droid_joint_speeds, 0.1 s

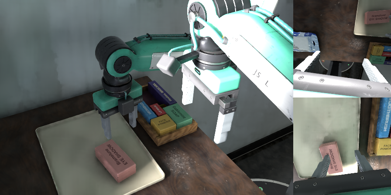R joints 11 -2 -5 90 -1 -102 82, 534 -199 87, 0 0 -100, -97 -23 0, 64. L joints 46 17 -72 111 51 -105 82, 424 -9 240, 0 0 -100, 0 -100 0, 110. Torso joints 850. Camera 696 360 620, -31 -74 -60, -92 39 0

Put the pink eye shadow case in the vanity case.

[0.19, -0.13, -0.12, -0.39, -0.09, 0.25, 0.06, 0.38, 0.00, 0.00, 0.00, 0.00, 0.00, 0.00, 0.01, 0.00, 0.000]
